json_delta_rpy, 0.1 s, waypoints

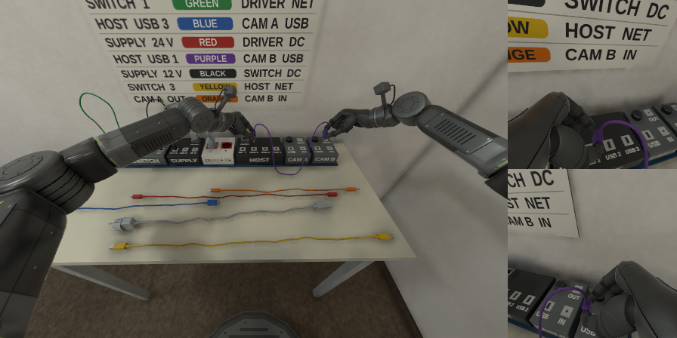R 683 -261 133, -1 66 -75, 100 3 2, 4, tips 15 34 124, 16 62 126, 7 44 66, -10 42 59, -21 41 53. L 679 5 129, 3 -69 -73, -100 -3 -1, 4, tips 14 -34 124, 16 -61 125, 7 -45 63, -10 -43 56, -22 -42 51. Base. Head 0 35. Camera 167 -1 464, 71 0 -70, 0 -100 0

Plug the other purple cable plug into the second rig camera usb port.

{"right": {"position": {"x": 10.0, "y": 0.0, "z": -15.0}, "rotation": {"roll": -2.1, "pitch": -0.4, "yaw": -0.4}, "grip": 0.00, "thumb": {"thumb_x": 1.5, "thumb_y": 11.5, "thumb_z": -3.0}, "index": {"index_x": 1.0, "index_y": -10.5, "index_z": -2.6}, "middle": {"middle_x": 0.0, "middle_y": 1.0, "middle_z": -1.5}, "ring": {"ring_x": -0.5, "ring_y": 0.5, "ring_z": -1.5}, "little": {"little_x": 0.5, "little_y": -0.1, "little_z": -0.6}}, "left": {"position": {"x": 10.0, "y": 0.0, "z": -15.0}, "rotation": {"roll": 2.2, "pitch": 0.0, "yaw": 0.4}, "grip": 0.00, "thumb": {"thumb_x": 1.7, "thumb_y": -10.3, "thumb_z": -3.5}, "index": {"index_x": 1.5, "index_y": 9.9, "index_z": -3.1}, "middle": {"middle_x": 0.0, "middle_y": 0.0, "middle_z": -0.1}, "ring": {"ring_x": -0.4, "ring_y": 0.8, "ring_z": 1.0}, "little": {"little_x": 0.4, "little_y": 0.0, "little_z": 0.0}}, "base": {"forward": 0.2, "left": -0.4, "turn_left": 0.0}, "head": {"pan": 0.0, "tilt": -0.5}}
